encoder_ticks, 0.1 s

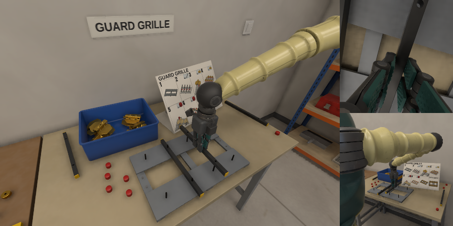R joints 91 2 64 94 90 64 -106, 618 227 80, 0 0 -100, 29 -96 0, 15. Torso joints 756. Base. Camera 214 452 555, 79 -19 -58, -22 -98 1
3089,2069,2776,3114,3068,2775,847,15,756,0,0,2048

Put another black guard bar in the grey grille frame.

3087,2068,2775,3112,3066,2773,848,0,756,0,0,2048
